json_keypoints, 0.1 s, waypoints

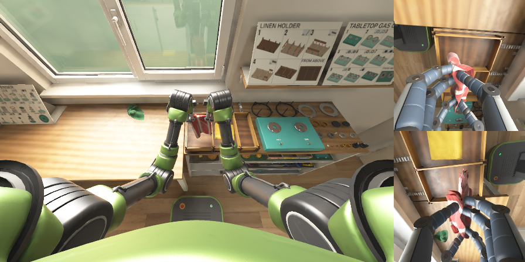R 568 -63 1058, 7 14 -99, -100 0 -7, 5, tips 0 -9 143, 12 16 145, -12 10 147. L 566 28 1057, 7 -14 -99, 100 -2 7, 1, tips 0 3 144, 12 -20 145, -12 -10 148. Base. Head 0 58. Camera 103 0 1651, 53 0 -85, 0 -100 0
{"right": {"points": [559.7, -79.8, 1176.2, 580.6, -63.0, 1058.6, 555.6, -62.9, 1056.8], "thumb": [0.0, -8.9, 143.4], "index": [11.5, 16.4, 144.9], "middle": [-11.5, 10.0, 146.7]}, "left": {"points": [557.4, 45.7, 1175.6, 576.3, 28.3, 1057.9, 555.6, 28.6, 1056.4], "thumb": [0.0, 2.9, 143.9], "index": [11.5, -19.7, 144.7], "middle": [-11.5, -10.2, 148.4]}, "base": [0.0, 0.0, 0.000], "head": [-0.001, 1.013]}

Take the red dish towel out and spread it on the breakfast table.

{"right": {"points": [559.9, -80.2, 1176.0, 578.3, -63.4, 1058.2, 558.3, -63.4, 1056.8], "thumb": [0.0, -2.6, 140.7], "index": [11.5, 13.3, 143.8], "middle": [-11.5, 1.8, 143.2]}, "left": {"points": [558.9, 46.0, 1175.5, 576.5, 28.6, 1057.7, 556.5, 28.9, 1056.3], "thumb": [0.0, -4.6, 140.5], "index": [11.5, -19.4, 144.6], "middle": [-11.5, 4.1, 142.3]}, "base": [0.1, 0.0, 0.000], "head": [0.002, 1.013]}
